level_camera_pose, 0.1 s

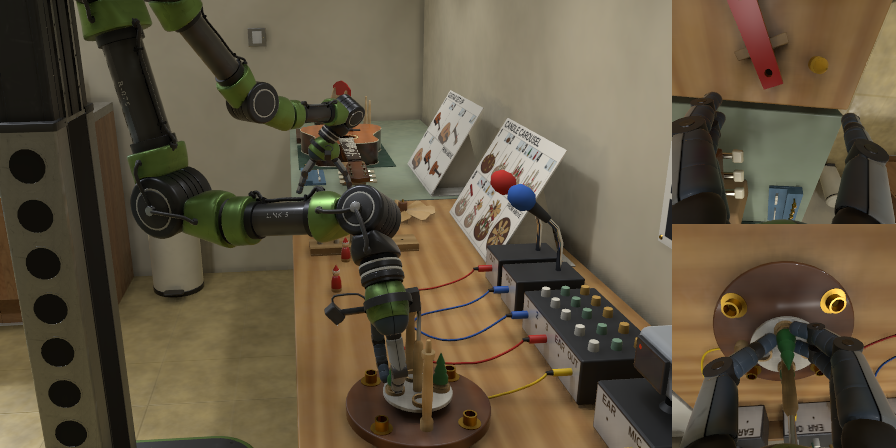R 73 515 856, 10 99 5, -13 -3 99, 14, tips 0 -16 144, 12 14 146, -12 16 146. L -43 525 1931, 0 100 0, -100 0 -7, 126, tips 0 75 145, 12 -74 147, -12 -74 147. Base. Camera 576, -1 31 95, 100 2 0
R518629464510599505487497599014t500500500i500500500m500500500 L489631733500600500400500493126t500500500i500500500m500500500 B500500500

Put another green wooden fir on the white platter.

R518629464510599505487497599000t500505498i500496499m500495498
